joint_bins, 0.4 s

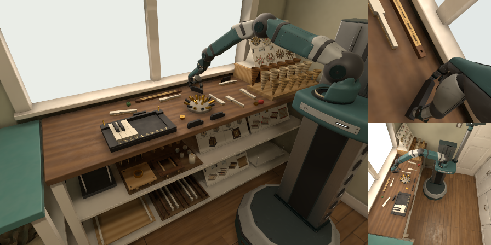R joints 78 66 60 25 -13, 216 -698 31, -16 9 -98, 38 -91 -15, 44, tips 15 6 124, 15 88 125, 7 44 69. Torso joints 648. Base. Camera 905 366 574, -42 -73 -54, -87 49 0

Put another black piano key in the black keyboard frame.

128 118 131 135 128 78 128 128 128 128 128 128 128 128 125 128 128 128 128
